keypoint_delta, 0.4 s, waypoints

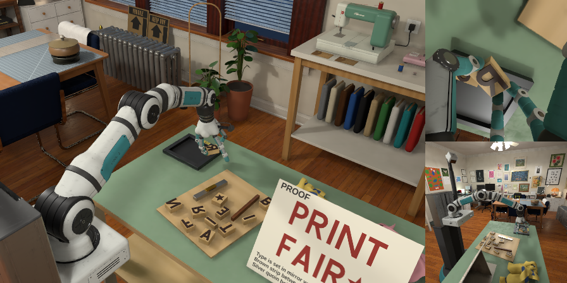R 3 969 1390, 10 99 7, -95 11 -29, 43, tips 0 -40 146, 111 -36 129, 12 21 151, -12 21 150, -111 -36 129. Base. Camera 1044, 1 56 83, 100 -1 0

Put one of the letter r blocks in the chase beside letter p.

R463518560476496537534500503t500518494i500500500m497488495r503489496l500500500 B500500500
